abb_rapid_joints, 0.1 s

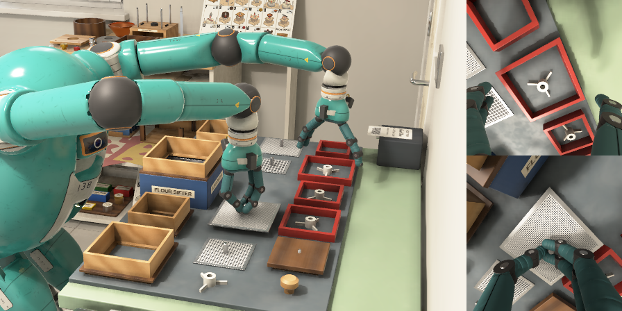R joints 130 55 -97 93 108 -77 17, 536 -101 46, 0 0 -100, 71 71 0, 0, tips 0 -4 143, 12 5 145, -12 5 145. L joints 123 44 -90 42 -74 90 -7, 686 205 64, 1 0 -100, 86 -50 1, 126, tips 0 87 138, 12 -85 139, -12 -86 139. Torso joints 380. Base. Camera 832 -1354 688, -23 90 -38, 97 25 1
T_ROB_R: MoveAbsJ [130.2,54.8,-97.0,93.5,108.5,-77.3,17.3], vmax, fine, tool0;
T_ROB_R: g_MoveTo 0.0;
T_ROB_R: Set_thumb [0.0,-4.2,143.4];
T_ROB_R: Set_index [11.5,5.0,144.6];
T_ROB_R: Set_middle [-11.5,4.5,144.5];
T_ROB_L: MoveAbsJ [122.5,43.9,-90.2,41.8,-73.9,89.9,-6.6], vmax, fine, tool0;
T_ROB_L: g_MoveTo 126.1;
T_ROB_L: Set_thumb [0.0,86.7,138.2];
T_ROB_L: Set_index [11.5,-85.5,139.1];
T_ROB_L: Set_middle [-11.5,-85.6,139.2];
Set_torso [379.8];
Set_base [0.0,0.0,0.0];

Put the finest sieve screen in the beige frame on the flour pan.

T_ROB_R: MoveAbsJ [134.1,55.3,-96.7,92.8,111.8,-80.3,16.7], vmax, fine, tool0;
T_ROB_R: Set_thumb [0.0,-2.7,142.5];
T_ROB_R: Set_index [11.5,4.0,144.1];
T_ROB_R: Set_middle [-11.5,3.6,144.1];
T_ROB_L: MoveAbsJ [122.4,43.8,-90.3,41.8,-73.9,89.8,-6.6], vmax, fine, tool0;
T_ROB_L: Set_thumb [0.0,86.8,138.6];
T_ROB_L: Set_index [11.5,-85.0,139.7];
T_ROB_L: Set_middle [-11.5,-85.7,139.1];
